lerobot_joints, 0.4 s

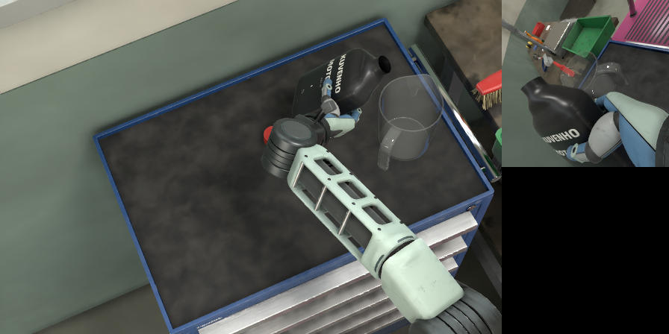R joints 107 12 29 91 117 -68 30, 176 -724 165, -45 -87 -20, -58 45 -68, 51, tips 12 9 105, 17 72 105, 2 72 105, -11 72 102, -24 71 92. Camera 560 -18 1521, -11 -42 -90, -92 40 -7
{"j1.pos": 107.0, "j2.pos": 12.1, "j3.pos": 29.2, "j4.pos": 91.0, "j5.pos": 116.6, "j6.pos": -68.5, "j7.pos": 30.5, "grip.pos": 63, "thumb_x.pos": 12.4, "thumb_y.pos": 8.9, "thumb_z.pos": 104.6, "index_x.pos": 16.6, "index_y.pos": 72.1, "index_z.pos": 105.5, "middle_x.pos": 2.5, "middle_y.pos": 72.2, "middle_z.pos": 104.9, "ring_x.pos": -10.8, "ring_y.pos": 72.0, "ring_z.pos": 101.8, "little_x.pos": -23.7, "little_y.pos": 71.0, "little_z.pos": 91.5}

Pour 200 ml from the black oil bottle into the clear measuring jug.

{"j1.pos": 109.6, "j2.pos": 9.3, "j3.pos": 28.7, "j4.pos": 93.5, "j5.pos": 121.0, "j6.pos": -61.2, "j7.pos": 34.1, "grip.pos": 45, "thumb_x.pos": 16.8, "thumb_y.pos": 45.6, "thumb_z.pos": 94.1, "index_x.pos": 16.7, "index_y.pos": 51.8, "index_z.pos": 102.1, "middle_x.pos": 3.4, "middle_y.pos": 60.2, "middle_z.pos": 102.9, "ring_x.pos": -10.3, "ring_y.pos": 66.5, "ring_z.pos": 101.8, "little_x.pos": -23.8, "little_y.pos": 67.0, "little_z.pos": 92.4}
